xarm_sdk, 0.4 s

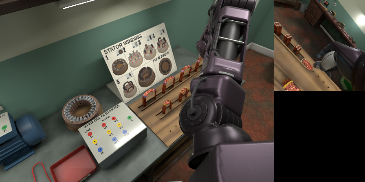R -171 -536 116, -1 0 -100, -74 67 0, 12, tips 13 22 105, 13 56 105, 5 37 62, -9 33 55, -18 33 50. Base. Camera 210 4 674, 1 -67 -74, -100 3 -4
arm.set_servo_cartesian([-171.4, -536.0, 116.5, 179.8, -0.6, -132.3])
arm.set_gripper_position(123)
arm.move_thumb(12.8, 22.3, 104.8)
arm.move_index(13.0, 56.2, 105.2)
arm.move_middle(5.0, 36.9, 62.2)
arm.move_ring(-8.6, 33.3, 55.0)
arm.move_little(-17.9, 32.8, 49.8)
base.move(0.0, 0.0, 0.0)

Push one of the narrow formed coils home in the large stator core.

arm.set_servo_cartesian([-185.5, -536.9, 71.7, 179.9, 0.0, -143.7])
arm.set_gripper_position(200)
arm.move_thumb(12.6, 17.0, 104.5)
arm.move_index(12.1, 61.6, 105.1)
arm.move_middle(5.0, 36.8, 62.6)
arm.move_ring(-8.6, 33.4, 54.7)
arm.move_little(-17.7, 32.9, 49.4)
